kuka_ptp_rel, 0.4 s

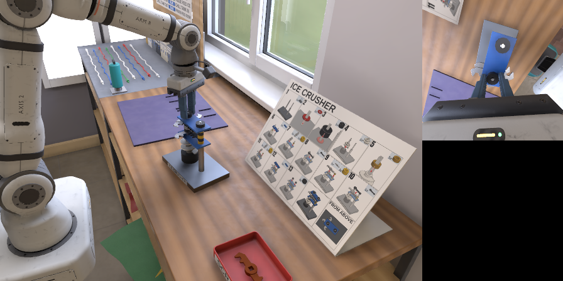R joints -16 10 106 0 64 72, 498 128 195, 1 -1 -100, -83 -56 0, 25. Torso joints 405. Camera 266 -694 643, 29 79 -54, 94 -35 0

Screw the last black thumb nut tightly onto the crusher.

PTP_REL {A1 -0.20, A2 0.03, A3 0.00, A4 -0.17, A5 -0.10, A6 47.44}
GRIP(0.1)
